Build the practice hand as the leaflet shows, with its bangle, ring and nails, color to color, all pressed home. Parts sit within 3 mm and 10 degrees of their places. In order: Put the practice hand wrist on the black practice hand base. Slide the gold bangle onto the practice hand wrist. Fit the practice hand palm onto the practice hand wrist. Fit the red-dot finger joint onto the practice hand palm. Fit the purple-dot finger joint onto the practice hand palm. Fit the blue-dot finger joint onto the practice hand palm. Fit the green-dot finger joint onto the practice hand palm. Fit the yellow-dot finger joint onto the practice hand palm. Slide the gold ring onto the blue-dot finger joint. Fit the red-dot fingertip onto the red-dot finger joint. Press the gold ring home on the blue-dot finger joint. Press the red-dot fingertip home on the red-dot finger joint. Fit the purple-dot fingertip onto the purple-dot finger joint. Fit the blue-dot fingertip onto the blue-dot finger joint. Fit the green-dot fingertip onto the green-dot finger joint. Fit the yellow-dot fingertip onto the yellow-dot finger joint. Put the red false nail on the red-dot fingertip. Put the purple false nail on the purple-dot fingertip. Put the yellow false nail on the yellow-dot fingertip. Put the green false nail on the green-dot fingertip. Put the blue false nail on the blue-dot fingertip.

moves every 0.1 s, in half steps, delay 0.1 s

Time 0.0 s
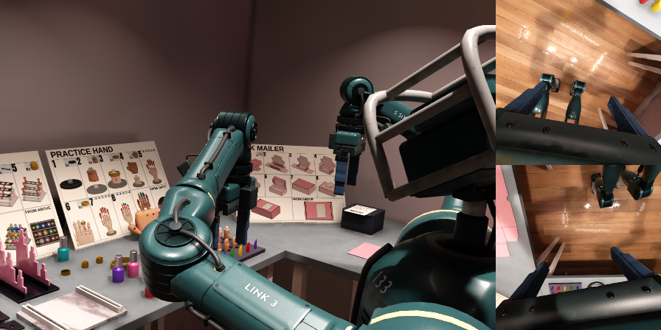C510 R558555519501600500460500409110e625535519 L496574459500600500540500592110e484551392

hold
R500496500 L500496500
R500488500e500488500 L500488500e500488500
R500478500e500478500 L500478500e500478500
R500468500e500468500 L500468500e500466500
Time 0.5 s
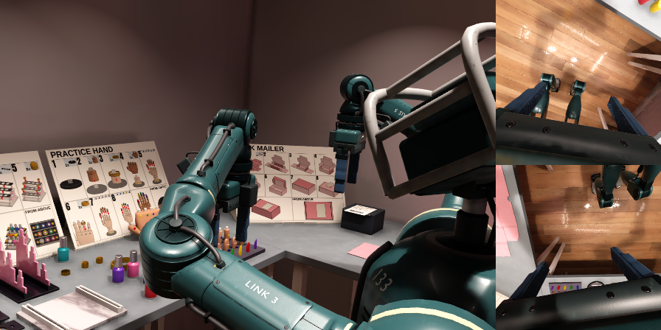C510 R558554519501600500460500409110e625534518 L496572459500600500540500592110e484550392

R500458500e500460500 L500458500e502460501
R500448500e499450498 L500448500e501452502
R500448500e499448498 L500448500e501450502
R500454500e500454500 L500454500e500454500
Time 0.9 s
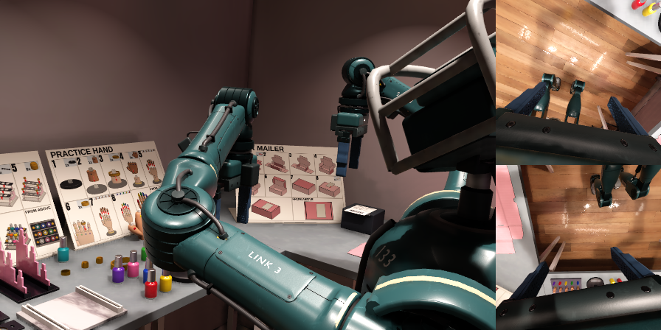C510 R558544519501600500459500409110e625525518 L496562459500600500540500592110e484542392

R500456500e500456500 L500456500e500456500
R500456500e500456500 L500456500e500456500
R500456500e500456500 L500456500e500456500
R500456500e500456500 L500456500e500456500
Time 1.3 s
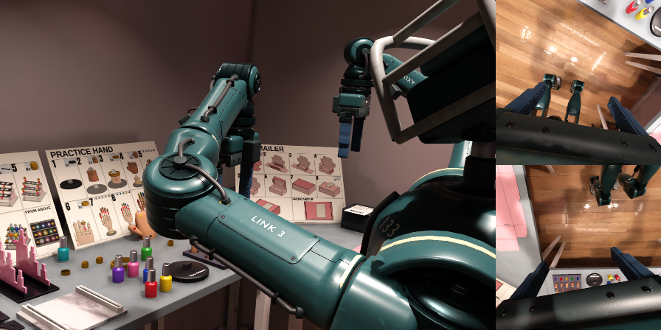C510 R558534519501600500459500409110e625515518 L496553459500600500540500592110e484532392

R500456500e500456500 L500456500e500456500
R500456500e500456500 L500456500e500456500
R500458500e500458500 L500458500e500458500
R500460500e500458500 L500460500e500458500
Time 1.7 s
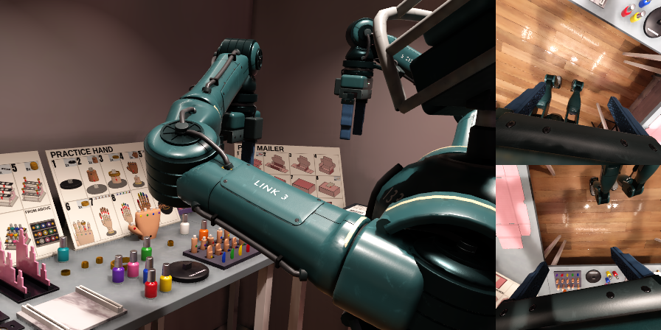C510 R558523519501600500459500409110e625503518 L496542459500600500540500592110e484520392

R500460500e500460500 L500460500e500460500
R500460500e500462500 L500460500e500460500
R500464500e500464500 L500464500e500462500
R500464500e500462500 L500464500e500464500
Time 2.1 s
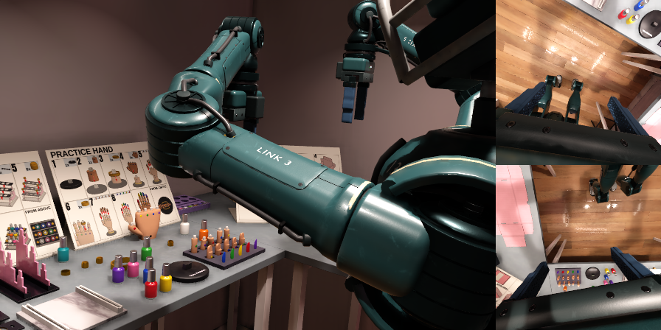C510 R558516519501600500459500409110e625497518 L496534459500600500540500592110e484513392

R500464500e500462500 L500464500e500464500
R500460500e500462500 L500462500e500462500
R500466500e499466502 L500466500e498464499
R500476500e503472505 L500474500e496470499
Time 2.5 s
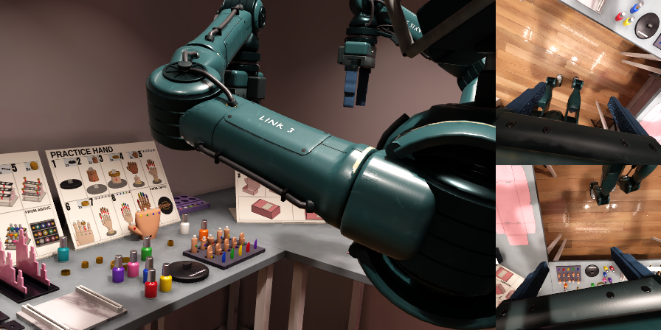C510 R558508519501600500459500409110e625488518 L496526459500600500540500592110e484505392

R500488500e501484504 L500486500e496482499
hold
L500500500
R500498500
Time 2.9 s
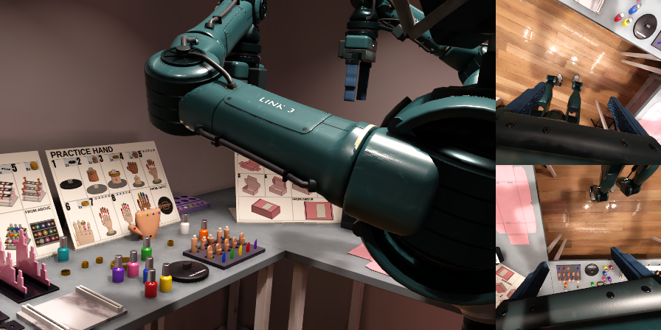C510 R558506519501600500460500409110e625485519 L496524459500600500540500592110e483501392

hold
hold
B502499499
B508497497
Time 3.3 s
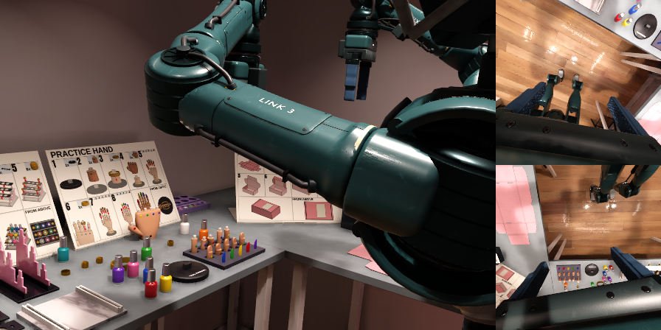C510 R558505519501600500459500409110e625485519 L496524459500600500540500591110e483501392

B518493494
B528489491
B536485487
B544482484
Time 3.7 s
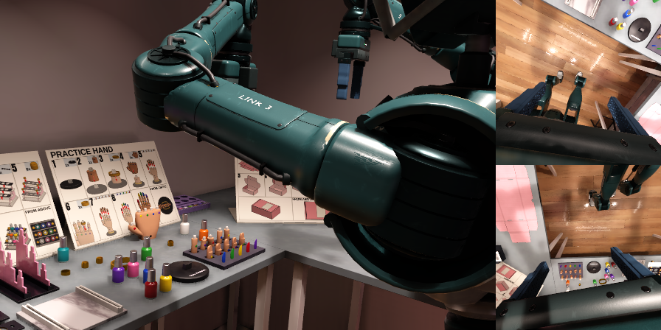C510 R553505528501600500457500410110e620485526 L489524470500600500543500590110e475501403

B550479482
B555477481
B559475479
B562473478
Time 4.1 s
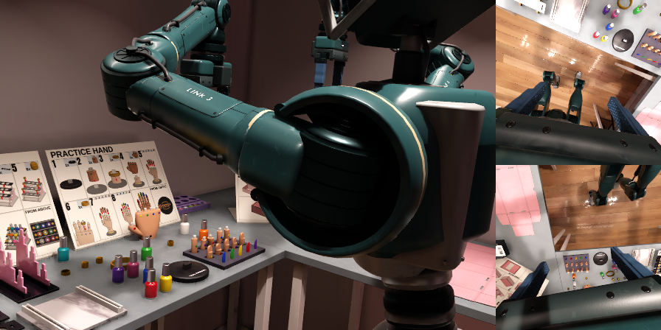C510 R545506545501600500453500412110e613485537 L478524490500600500547500588110e463501420

B564473477
B563473478
B562474478
B559475479
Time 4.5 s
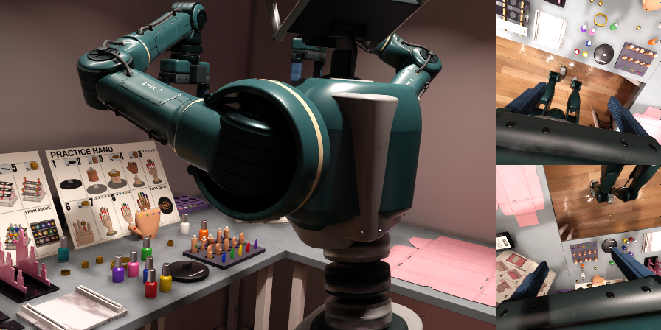C510 R534506572501600500446500416110e600485561 L463524522500600500554500584110e441501457

B554477480
B549479482
B543482485
B535486488
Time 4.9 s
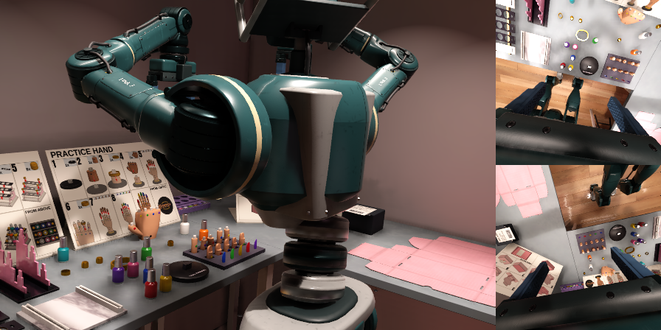C510 R527506592501600500442500419110e593485577 L454524546500600500558500581110e428501482

B526490491
B517493494
B508497497
hold
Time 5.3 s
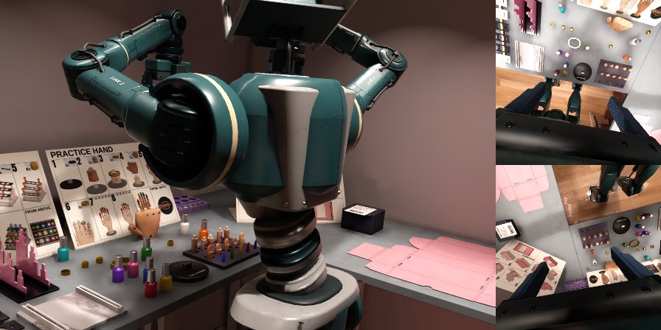C510 R525506599501600500440500420110e590485583 L450524555500600500560500580110e424501491

hold
hold
hold
hold
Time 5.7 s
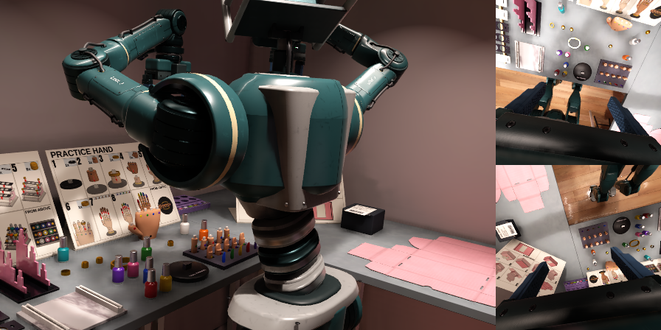C510 R525506599501600500440500420110e590485583 L451524554500600500560500580110e424501491

hold
hold
L496504491500502500460
L489508479500504500460e479498476
L479516461500508500460e464490455
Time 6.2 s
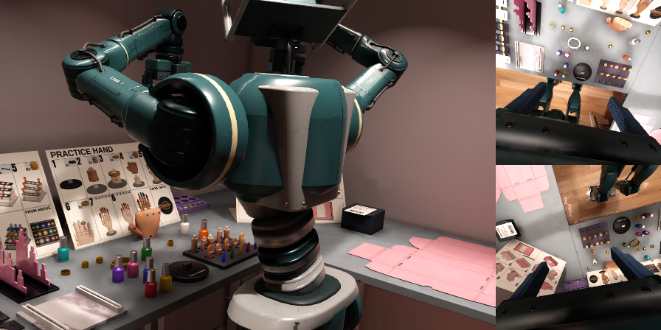C510 R525506599501600500440500420110e590485583 L450524553500600500560500580109e423501490

L468524448500510500464e454484438
L459530435500514500500e450480421
L455536426500516500500e452476407
L453538417498516499500e456478400
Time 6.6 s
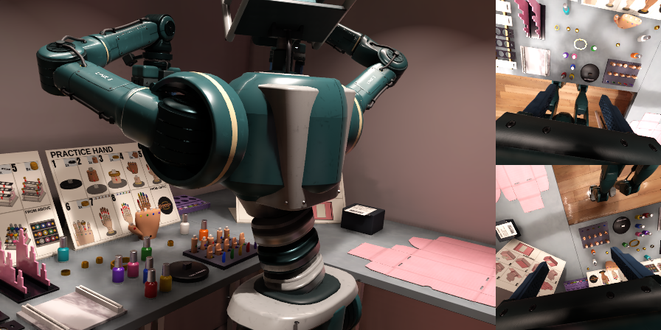C510 R525506599501600500440500420110e590485583 L443530541500600501567500574069e411497473

L454538414498516499500e460496401
L454538414500516500500e463520405
L452538415500516500500e469532407
L449538418498516499500
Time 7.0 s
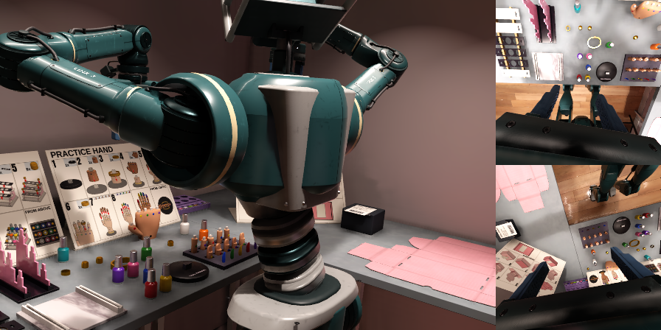C510 R525505599501600500440500420110e590485583 L433538523500600501576500565064e403500451

L448538422498516499500
L450538421498516499500
L451538419500516500500
L455538418500516500500
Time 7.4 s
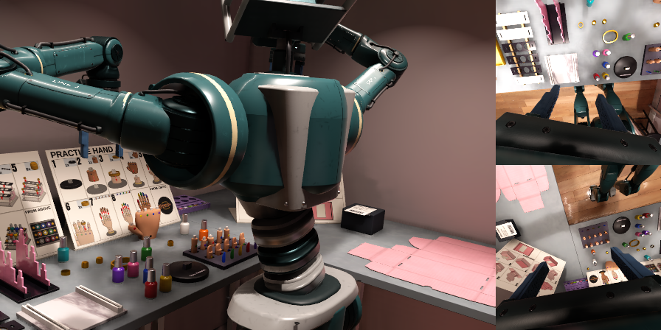C510 R525506599501600500440500420110e590485583 L422547506500600500583500556064e401508431

L457540418498516499500
L455542420498516499500
L452542423499516502500e526520410
L452540421499516502500
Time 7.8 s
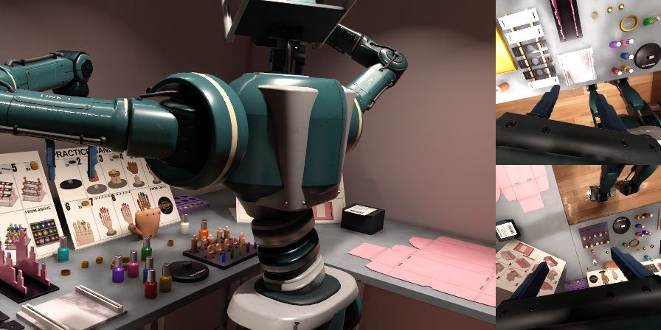C510 R525506599501600500440500420110e590485583 L413555489501600501589499545064e404514411

L453540417498518499500
L451540417498518499500
L451538419500516500500
L453538419500516500500
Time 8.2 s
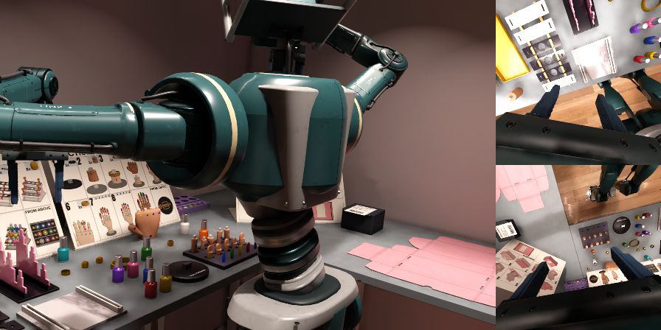C510 R525506599501600500440500420110e590485583 L402564471501600500594499533064e413518394

L455538420499516502500
L452538421499516502500
L452538423500516500500
L450540421500516500500
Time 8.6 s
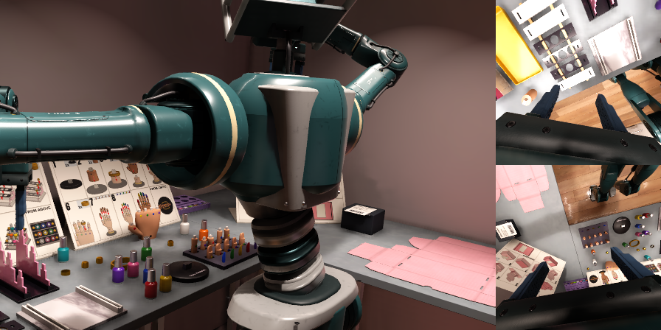C510 R525505599501600500440500420110e590485583 L394571456500600500597500523064e420519385

L450540421500516500500
L451538419499518502500
L453536417498518501500
L453538417498516501500
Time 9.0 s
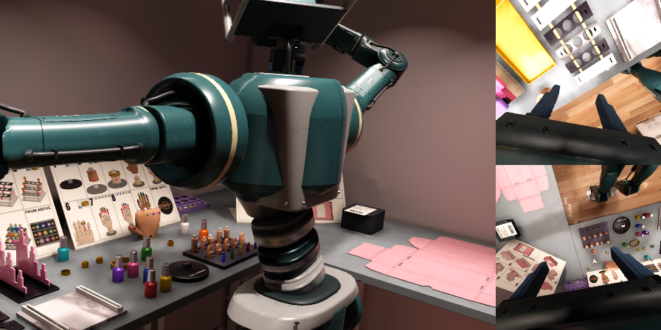C510 R525506599501600500440500420110e590485583 L382581437500600500600500509064e429519377

L454538422500516500500
L457538427500514500500
L462538432499510502500
L467538444499506502500
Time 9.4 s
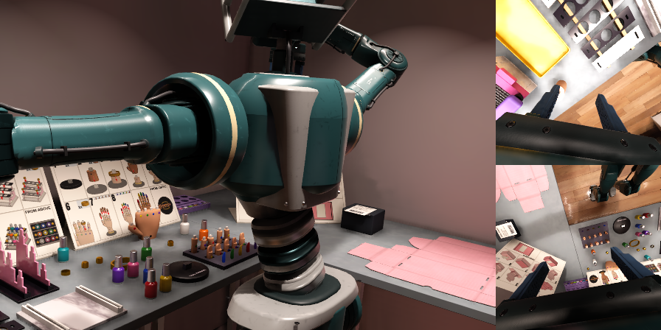C510 R525505599501600500440500420110e590485583 L372589420501600500600499499064e431519375

L470538455500504500500
L474536464
L476534467
L478530472499500502500
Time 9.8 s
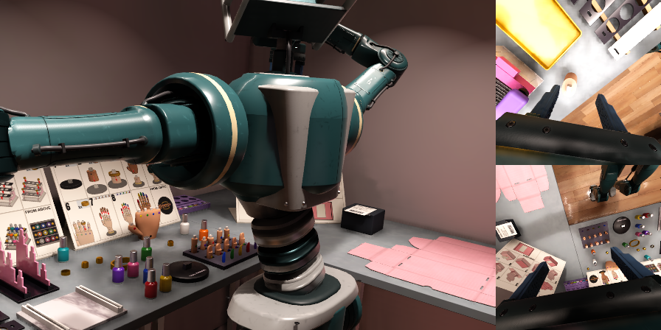C510 R525506599501600500440500420110e590485583 L366597411501600500600499496064e429520377

L481526477
L487518480
L491510487
L495504495
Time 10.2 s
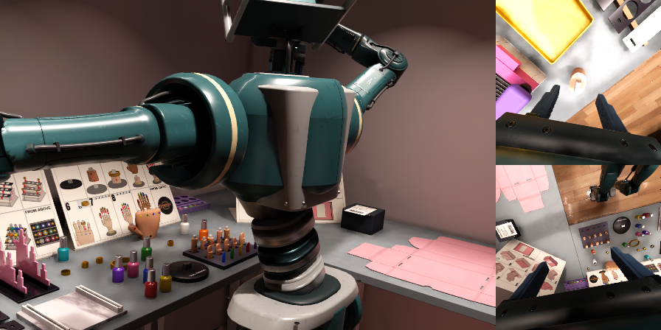C510 R525505599501600500440500420110e590485583 L363602406500600500600500496064e427521378

hold
hold
L499506502500500500492
L499514502
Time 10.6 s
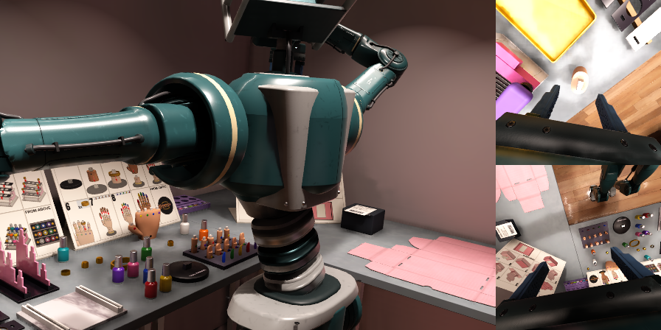C510 R525506599501600500440500420110e590485583 L362603406500600500600500496061e427521379

L499522502500498500500
L500528500
L500536500500498500500
L500542500
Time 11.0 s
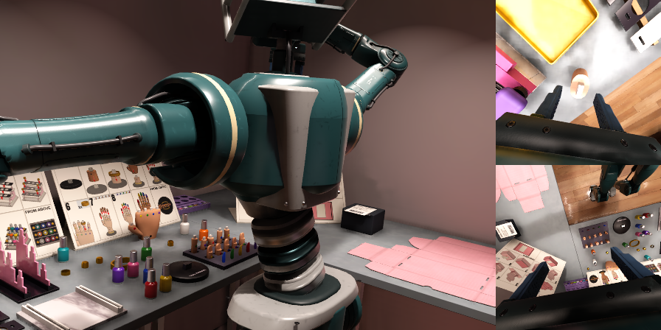C510 R525505599501600500440500420110e590485583 L362609406500600500600500497056e425522380

L502544501
L502542501
L502536501
L502530499
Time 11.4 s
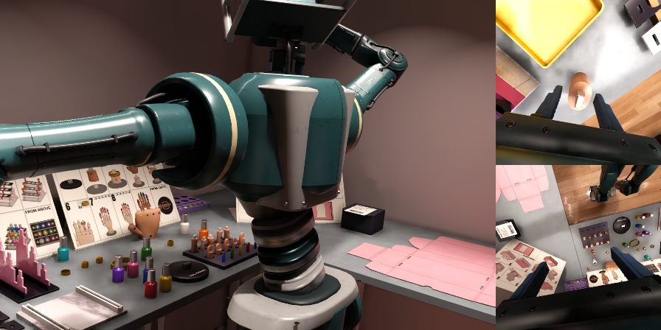C510 R525505599501600500440500420110e590485583 L362617406500600500600500498056e423524382

L502522501
L502512501
L500504500
L500502500
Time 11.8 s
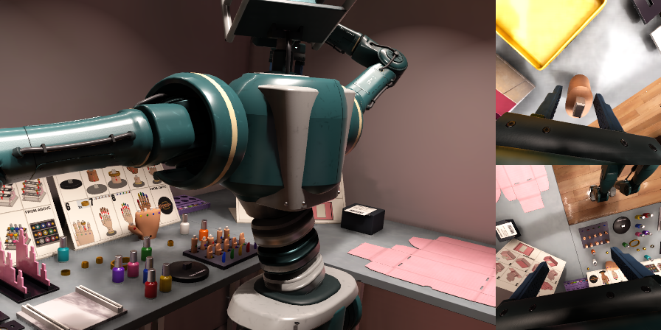C510 R525505599501600500440500420110e590485583 L363621406500600500600500498056e422525383

hold
hold
L500500500500498500469
hold
L500500500500500500500
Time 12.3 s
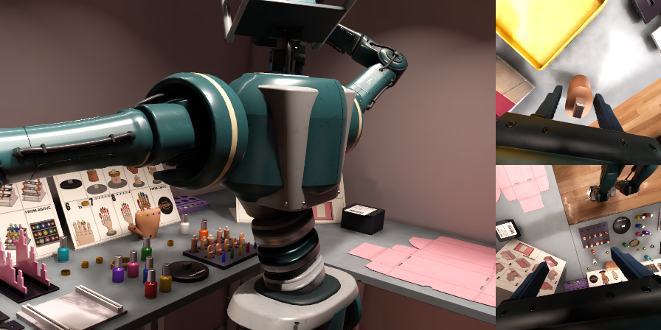C510 R525506599501600500440500420110e590485583 L363621406500600500600500498052e422526384

hold
hold
hold
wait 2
L499494502
